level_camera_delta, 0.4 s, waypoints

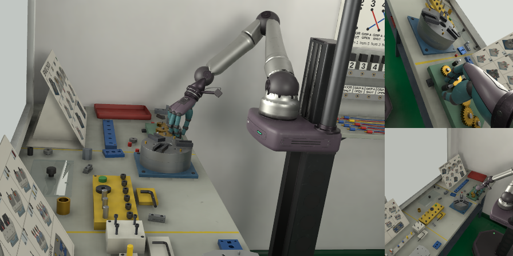R 19 585 1804, -2 100 0, -67 -2 -74, 24, tips 15 27 125, 23 66 125, 6 66 125, -10 40 64, -21 39 59. Base. Camera 631, 3 30 95, 99 -11 0

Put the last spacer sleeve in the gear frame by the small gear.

R485400480499529497501t500500500i500501500m500501500r500500501l500500501
